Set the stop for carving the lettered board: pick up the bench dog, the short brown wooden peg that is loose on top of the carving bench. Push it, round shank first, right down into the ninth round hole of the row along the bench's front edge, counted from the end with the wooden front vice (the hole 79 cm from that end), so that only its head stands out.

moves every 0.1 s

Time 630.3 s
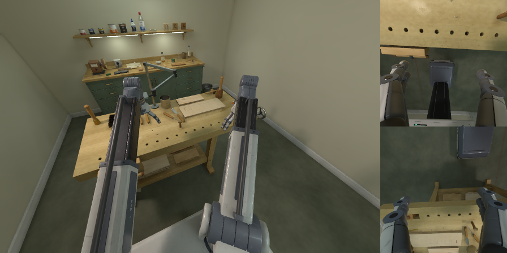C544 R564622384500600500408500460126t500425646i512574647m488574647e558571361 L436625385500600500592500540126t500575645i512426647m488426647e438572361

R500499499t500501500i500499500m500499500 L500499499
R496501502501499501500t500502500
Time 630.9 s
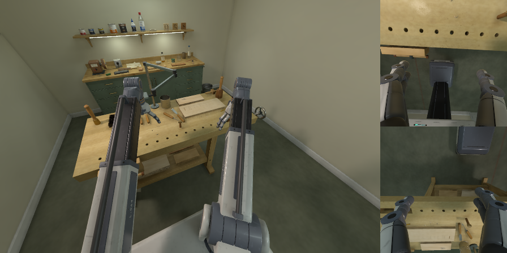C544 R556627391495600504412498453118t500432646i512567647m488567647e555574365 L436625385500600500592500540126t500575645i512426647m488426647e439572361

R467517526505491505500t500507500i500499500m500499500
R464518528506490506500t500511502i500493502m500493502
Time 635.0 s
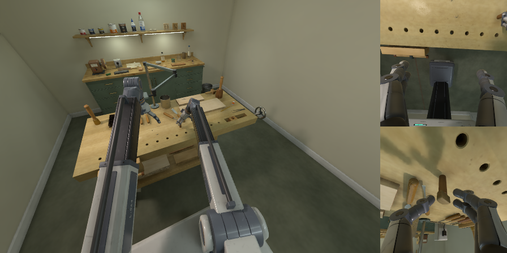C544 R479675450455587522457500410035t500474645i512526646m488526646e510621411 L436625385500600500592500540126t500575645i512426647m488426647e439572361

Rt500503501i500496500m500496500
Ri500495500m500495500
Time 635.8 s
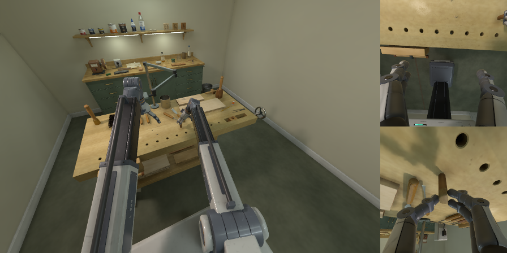C544 R479675450455587522457500410015t500484646i512515647m488515647e510621411 L436625385500600500592500540126t500575645i512426647m488426647e439572361

Rt500501500i500494500m500494500
Rt500506497i500496498m500495498
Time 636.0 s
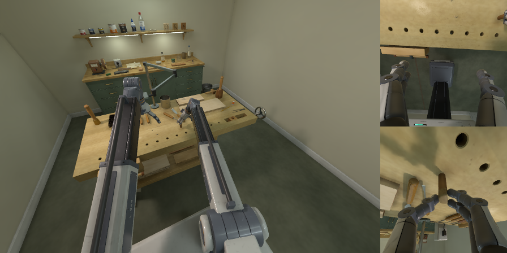C544 R479675450455587522457500410013t500483646i512514647m488514647e510621411 L436625385500600500592500540126t500575645i512426647m488426647e439572361

Rt500516493i500489495m500489495
Rt500525486i500483491m500483491
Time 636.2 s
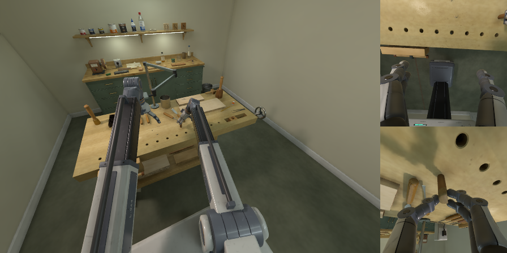C544 R479675450455587522457500410007t500488644i512514646m488510645e510621411 L436625385500600500592500540126t500575645i512426647m488426647e439572361

Rt500512495i500491497m500491497
Rt500494502i500499501m500506503
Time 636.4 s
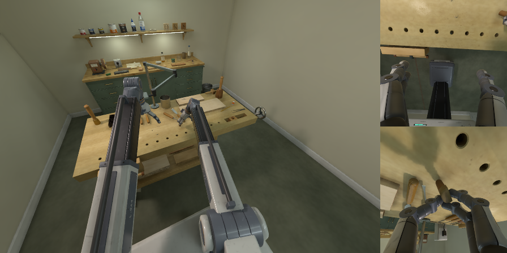C544 R479675450455587522457500410001t500491642i512516647m488503642e510621411 L436625385500600500592500540126t500575645i512426647m488426647e439572361

Rt500490504i500499501m500512506
Rt500490503i500501500m500512504
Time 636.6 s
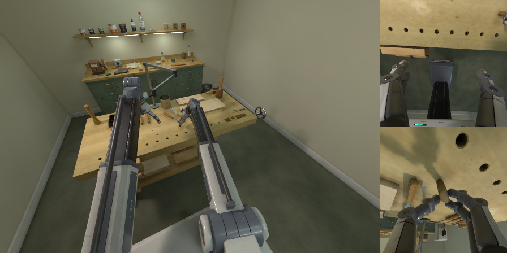C544 R479675450455587522457500410012t500484645i512515648m488511647e510621411 L436625385500600500592500540126t500575645i512426647m488426647e439572361

Rt500493501i500503499m500509501
Rt500490500i500509499m500512500
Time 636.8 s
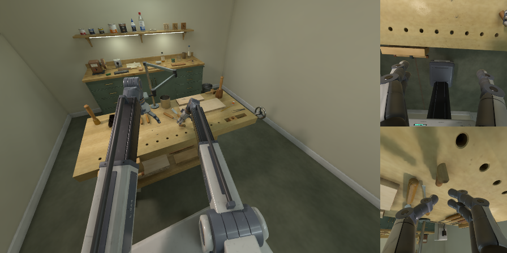C544 R479675450455587522457500410019t500480646i512517647m488516647e510621411 L436625385500600500592500540126t500575645i512426647m488426647e439572361

Ri500509500m500511500
Rt500495500i500507500m500508500
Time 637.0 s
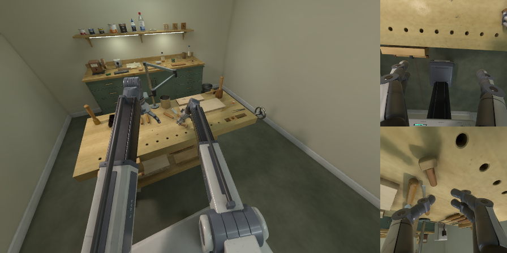C544 R479675450455587522457500410032t500474646i512523647m488523647e510621411 L436625385500600500592500540126t500575645i512426647m488426647e439572361

hold
hold
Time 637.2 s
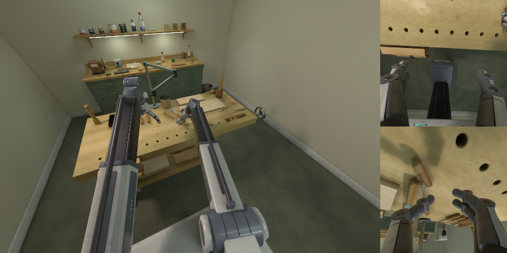C544 R479675450455587522457500410034t500474646i512525647m488525647e510621411 L436625385500600500592500540126t500575645i512426647m488426647e439572361

hold
hold
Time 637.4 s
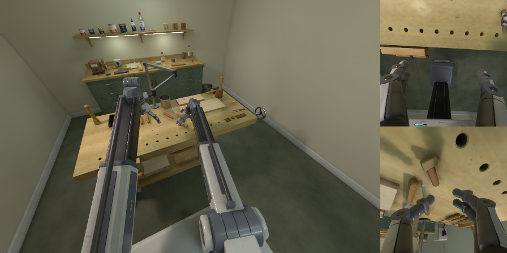C544 R479675450455587522457500410035t500474646i512525647m488526647e510621411 L436625385500600500592500540126t500575645i512426647m488426647e439572361

hold
hold
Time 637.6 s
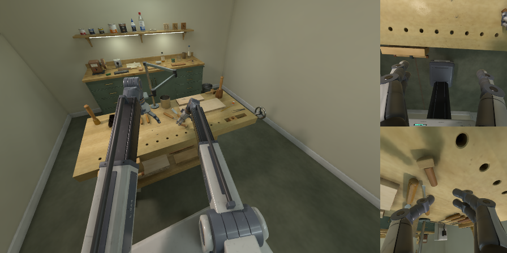C544 R479675450455587522457500410035t500474646i512525647m488526647e510621411 L436625385500600500592500540126t500575645i512426647m488426647e439572361

hold
Rm500499500
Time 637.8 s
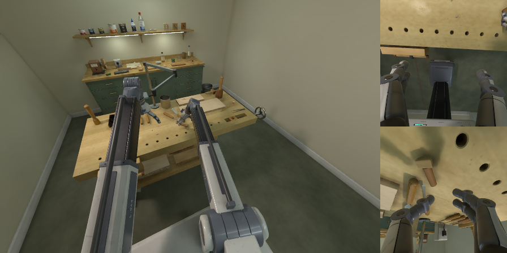C544 R479675450455587522457500410035t500474646i512525647m488526647e510621411 L436625385500600500592500540126t500575645i512426647m488426647e439572361

hold
hold
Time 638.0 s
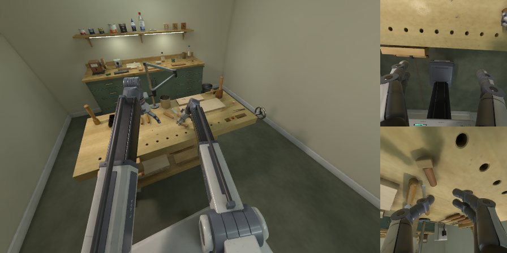C544 R479675450455587522457500410034t500474646i512525647m488525647e510621411 L436625385500600500592500540126t500575645i512426647m488426647e439572361

hold
hold
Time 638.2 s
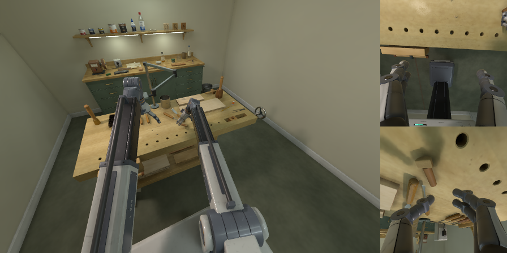C544 R479675450455587522457500410034t500474646i512525647m488525647e510621411 L436625385500600500592500540126t500575645i512426647m488426647e439572361

hold
hold
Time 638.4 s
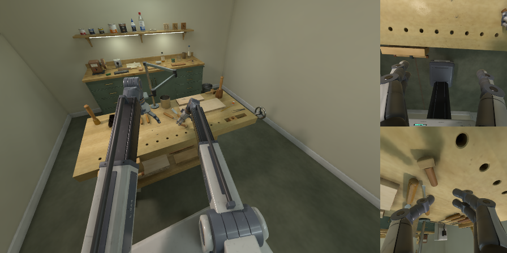C544 R479675450455587522457500410034t500474646i512525647m488525647e510621411 L436625385500600500592500540126t500575645i512426647m488426647e439572361

hold
hold
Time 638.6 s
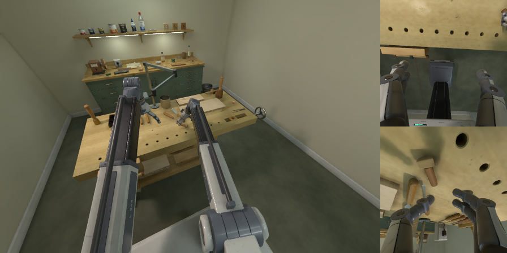C544 R479675450455587522457500410034t500474646i512525647m488525647e510621411 L436625385500600500592500540126t500575645i512426647m488426647e439572361

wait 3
Rt500499500i500501500m500502500
Rt500489503i500511503m500511503
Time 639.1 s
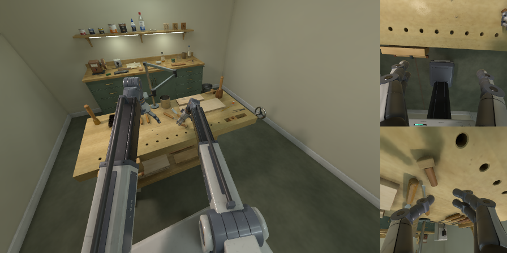C544 R479675450455587522457500410035t500473646i512526647m488525647e510621411 L436625385500600500592500540126t500575645i512426647m488426647e439572361

Rt500475504i500525503m500525503
Rt500462502i500540501m500540501
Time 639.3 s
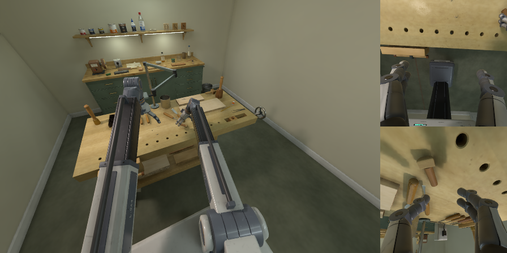C544 R479675450455587522457500410065t500458650i512540650m488540650e510621411 L436625385500600500592500540126t500575645i512426647m488426647e439572361

Rt500460496i500539497m500539497
Rt500474496i500527496m500527496
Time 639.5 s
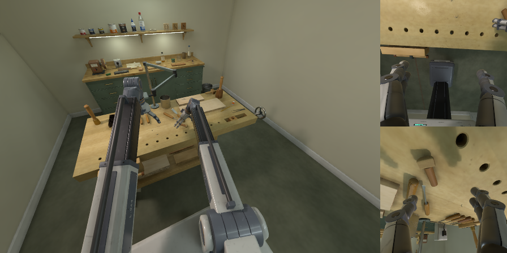C544 R479675450455587522457500410116t500433648i512566649m488566649e510621411 L436625385500600500592500540126t500575645i512426647m488426647e439572361

Rt500487496
hold
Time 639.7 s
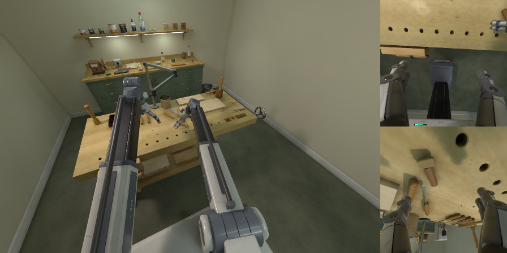C544 R479675450455587522457500410126t500426646i512573647m488573647e510621411 L436625385500600500592500540126t500575645i512426647m488426647e439572361

Rt500498499
R502499500500502500500t500506500i500494500m500494500
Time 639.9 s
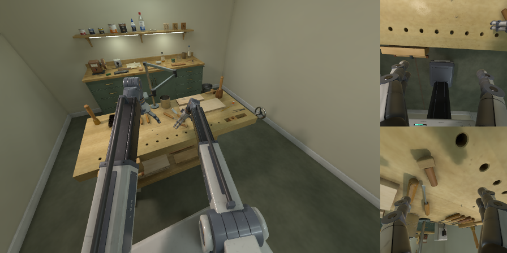C544 R479675450455587522457500410126t500425645i512573647m488573647e510621411 L436625385500600500592500540126t500575645i512426647m488426647e439572361

R506500503501505499500t500512500i500488500m500489500
R509502506502507497500t500512500m500489500
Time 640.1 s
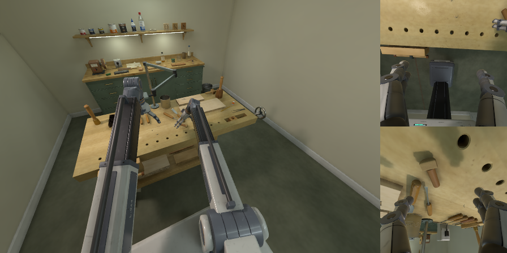C544 R480676451457587524453501412114t500434646i512565647m488565647e510621411 L436625385500600500592500540126t500575645i512426647m488426647e439572361

R511507508502509496500t500510499i500490499m500490499
R511512508503510496500t500507499i500490499m500490499
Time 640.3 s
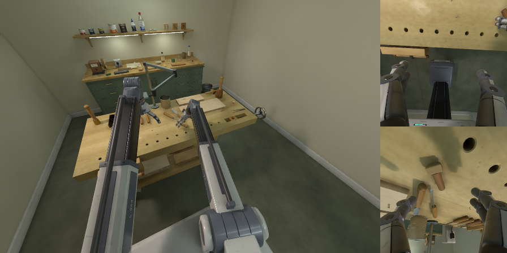C544 R483678453461588528447504415103t500439646i512559647m488559647e510622411 L436625385500600500592500540126t500575645i512426647m488426647e439572361

R509515506502508497500t500505500i500489500m500490500
R505513503501504498500t500505500i500488500m500489500
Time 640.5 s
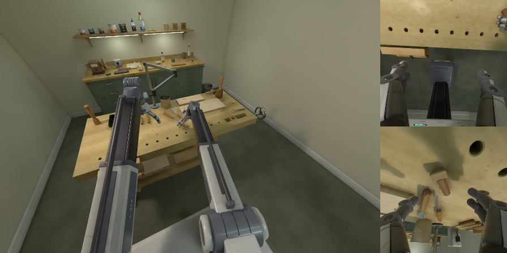C544 R485681454464588531443506418093t500443645i512553647m488553647e510625410 L436625385500600500592500540126t500575645i512426647m488426647e439572361

R502507501t500506500i500488497m500488498
Rt500508500i500488494m500489495
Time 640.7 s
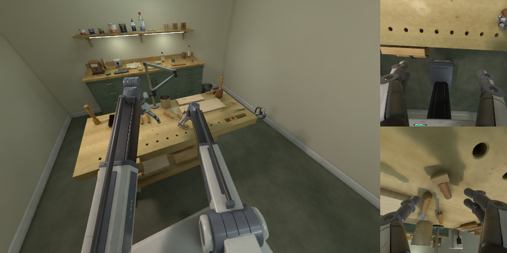C544 R485683455465588531443506418082t500446645i512545645m488546646e510627410 L436625385500600500592500540126t500575645i512426647m488426647e439572361

Rt500508500i500487488m500488489
Rt500509499i500488487m500487486
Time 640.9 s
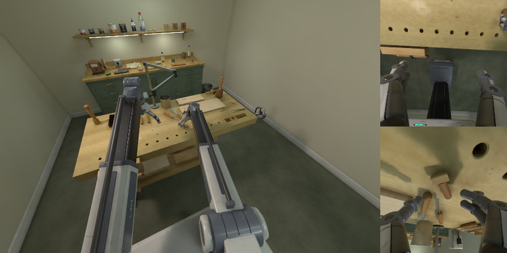C544 R485683455465588531443506418069t500451646i512536638m488538640e510627410 L436625385500600500592500540126t500575645i512426647m488426647e439572361

Rt500509495i500496493m500493491
Rt500509492i500497495m500496494
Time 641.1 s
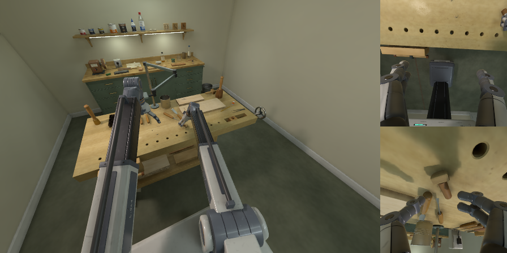C544 R485683455465588531443506418058t500457643i512533633m488532633e510627410 L436625385500600500592500540126t500575645i512426647m488426647e439572361

Rt500509488m500498497
Rt500511491i500500499m500500499
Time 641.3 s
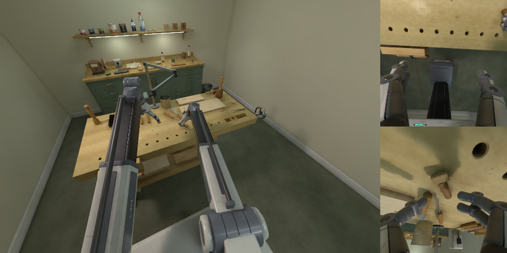C544 R485683455465588531443506418051t500463636i512531631m488531631e510627410 L436625385500600500592500540126t500575645i512426647m488426647e439572361

Rt500510498i500496498m500496498
Rt500497502i500499499m500500499
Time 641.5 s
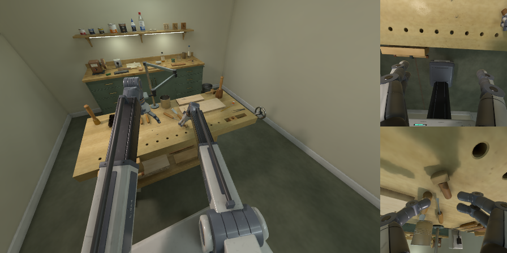C544 R485683455465588531443506418044t500469634i512530631m488530630e510627410 L436625385500600500592500540126t500575645i512426647m488426647e439572361

Rt500498498
R500500499t500500496i500499500m500499500
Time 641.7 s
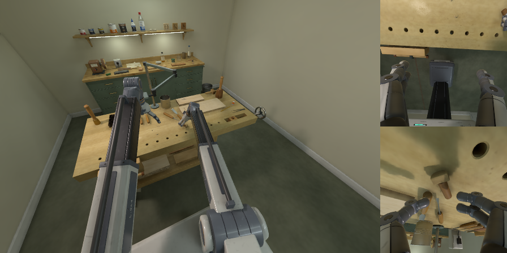C544 R485683455465588531443506418047t500466634i512530630m488530630e510627410 L436625385500600500592500540126t500575645i512426647m488426647e439572361

R500505499t500507496i500495498m500495499
R499510498t500501498i500498500m500498501
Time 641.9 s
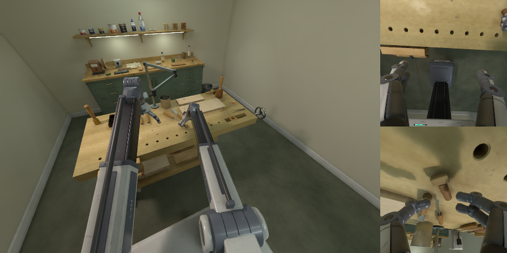C544 R485685455465588531443506418041t500470631i512528630m488528630e510628411 L436625385500600500592500540126t500575645i512426647m488426647e439572361

R499513498t500500498i500499500m500499500
R499513498t500504497i500495500m500496500
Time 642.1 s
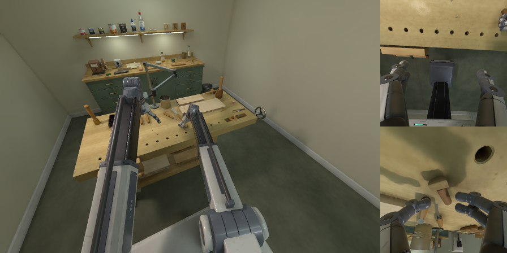C544 R485688454465588531443506418042t500469630i512527630m488527630e510630410 L436625385500600500592500540126t500575645i512426647m488426647e439572361

R500510499t500504498i500499500m500499500
R500506499t500507498i500497499m500497499
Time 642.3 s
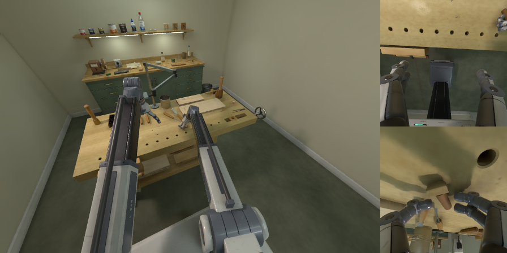C544 R485690454465588531443506418036t500472629i512525630m488525630e510632410 L436625385500600500592500540126t500575645i512426647m488426647e439572361

R500502499t500499501i500501501m500500501
R500500498t500500501
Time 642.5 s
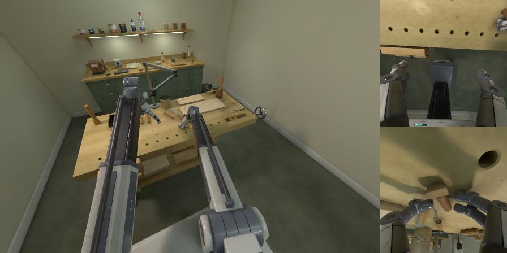C544 R485690454465588531443506418035t500473629i512525630m488525630e510633410 L436625385500600500592500540126t500575645i512426647m488426647e439572361

Ri500500501m500500501
Rt500505500i500495500m500495500
hold
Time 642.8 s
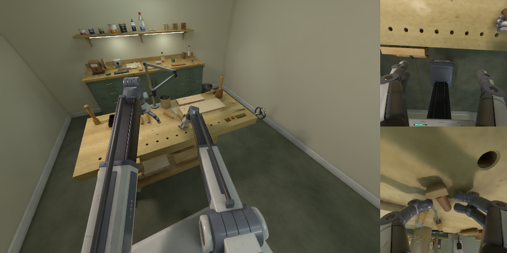C544 R485690454465588531443506418034t500473630i512525630m488525631e510633410 L436625385500600500592500540126t500575645i512426647m488426647e439572361

Rt500505500i500495500m500495500
Rt500503500i500495500m500495500
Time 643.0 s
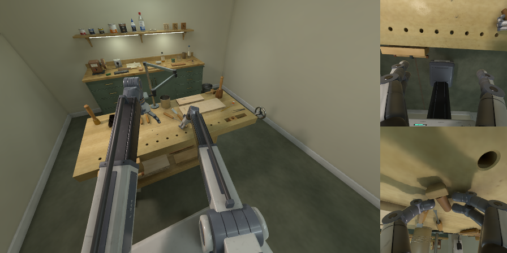C544 R485691454465588531443506418027t500477629i512521630m488521631e510633410 L436625385500600500592500540126t500575645i512426647m488426647e439572361

Rt500502500i500495500m500495500
Rt500502500i500495500m500495500
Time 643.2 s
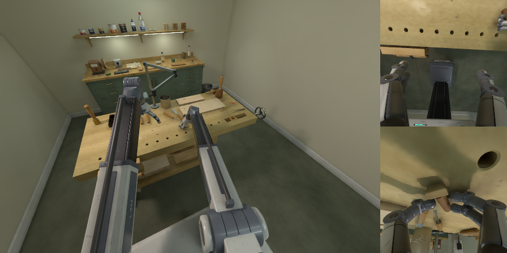C544 R485691454465588531443506418023t500478630i512518630m488518631e510633410 L436625385500600500592500540126t500575645i512426647m488426647e439572361

Rt500503500i500495500m500495500
Rt500504500i500495500m500495500
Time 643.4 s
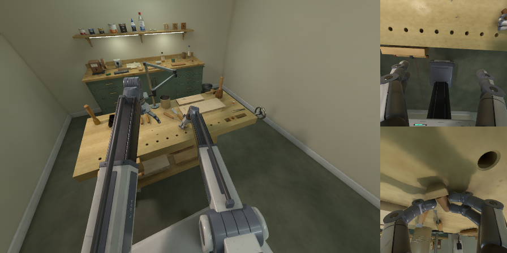C544 R485691454465588531443506418019t500480630i512516630m488516631e510633410 L436625385500600500592500540126t500575645i512426647m488426647e439572361

Rt500504500i500495500m500495500
Rt500504500i500495500m500495500
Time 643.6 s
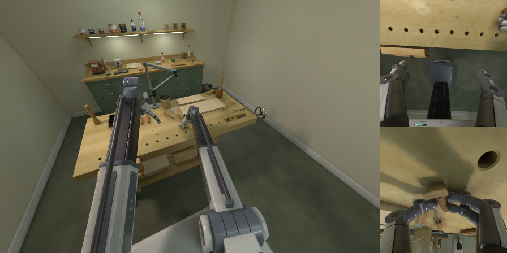C544 R485690454465588531443506418014t500482630i512513630m488513631e510633410 L436625385500600500592500540126t500575645i512426647m488426647e439572361

Rt500499500i500495501m500500499
Rt500501499i500500499m500499499
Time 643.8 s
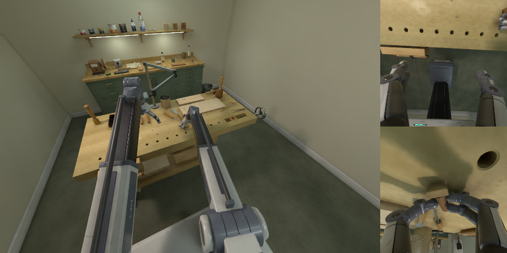C544 R485690454465588531443506418013t500482630i512511631m488513632e510633410 L436625385500600500592500540126t500575645i512426647m488426647e439572361

Rt500505497i500498498m500496497
Rt500509495i500495496m500493497
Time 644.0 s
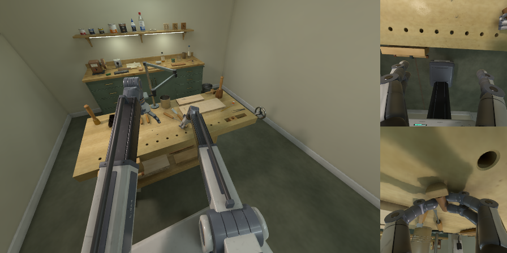C544 R485690454465588531443506418013t500482630i512511630m488513630e510633410 L436625385500600500592500540126t500575645i512426647m488426647e439572361

Rt500510495i500493496m500492496
hold
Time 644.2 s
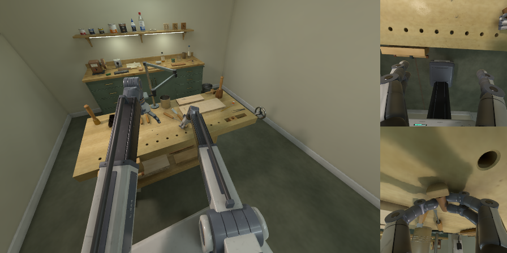C544 R485690454465588531443506418012t500482630i512511630m488512630e510633410 L436625385500600500592500540126t500575645i512426647m488426647e439572361

Rt500511494i500492496m500491496
hold
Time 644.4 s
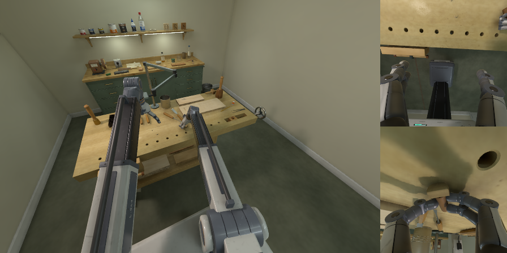C544 R485690454465588531443506418012t500483630i512511630m488512630e510633410 L436625385500600500592500540126t500575645i512426647m488426647e439572361

Rm500492497
hold
hold
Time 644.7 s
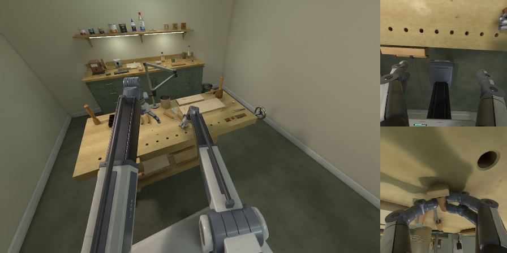C544 R485690454465588531443506418012t500483630i512511630m488512630e510633410 L436625385500600500592500540126t500575645i512426647m488426647e439572361

R500496499501500499500
R500491499502498497500
